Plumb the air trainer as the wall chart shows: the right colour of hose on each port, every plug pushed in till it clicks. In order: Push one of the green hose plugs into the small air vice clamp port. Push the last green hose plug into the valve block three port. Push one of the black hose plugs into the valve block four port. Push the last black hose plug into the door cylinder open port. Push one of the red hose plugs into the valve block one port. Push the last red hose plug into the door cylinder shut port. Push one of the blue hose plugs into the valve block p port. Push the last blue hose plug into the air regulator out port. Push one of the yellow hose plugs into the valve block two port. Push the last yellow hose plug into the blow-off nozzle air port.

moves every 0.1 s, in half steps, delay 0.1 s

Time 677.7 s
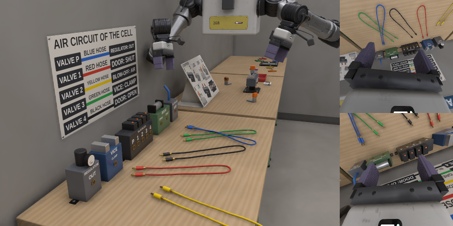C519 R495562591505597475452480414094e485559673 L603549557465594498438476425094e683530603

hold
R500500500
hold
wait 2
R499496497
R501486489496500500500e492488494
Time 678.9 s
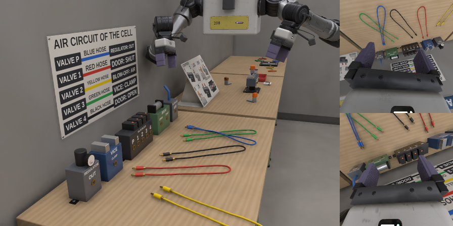C519 R498559588506595471453477415094e483556671 L604549558466594498438476425094e683530603

hold
hold
hold
R491496500
Re512506497
hold
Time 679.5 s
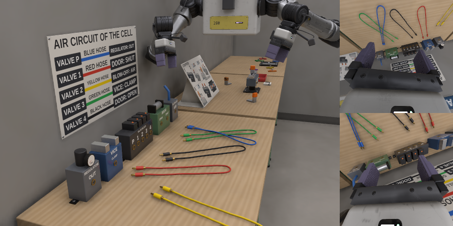C519 R498559588506595471453477415094e484556671 L604549558466594498438476425094e683530603

R500500500e520510496
hold
hold
R497498501500500500500
R498500499
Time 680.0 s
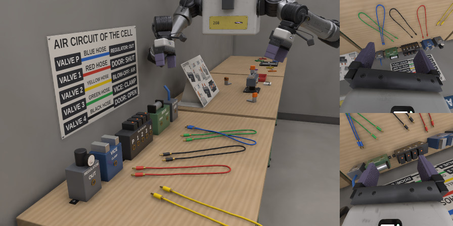C519 R497559588506595471453477415094e487558670 L603549557465594498438476425094e683529603

hold
R500500500e518510495
Re535518492
Re537516493
hold
